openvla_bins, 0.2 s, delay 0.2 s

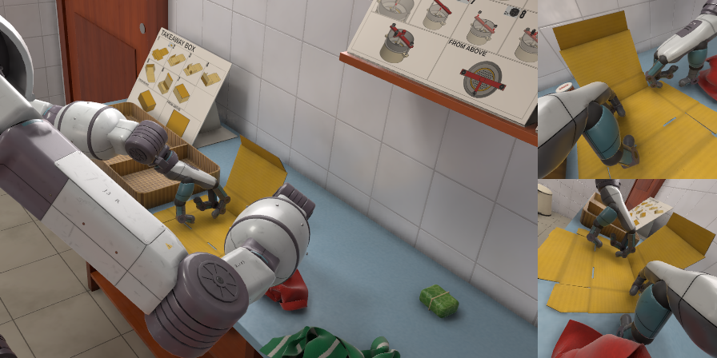R -24 173 1463, -10 81 58, -22 -58 78, 28, tips 24 25 133, 25 92 135, 9 54 93. L -169 108 1545, 8 97 24, -88 18 -45, 28, tips 24 -25 133, 25 -91 135, 9 -54 93. Base. Camera 893, 8 -86 -50

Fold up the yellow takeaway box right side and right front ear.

128 129 128 128 128 128 61 128 128 128 128 128 128 128 128 128 128 130 129 128 128 128 59 128 128 128 128 128 128 128 128 128 128 128 128
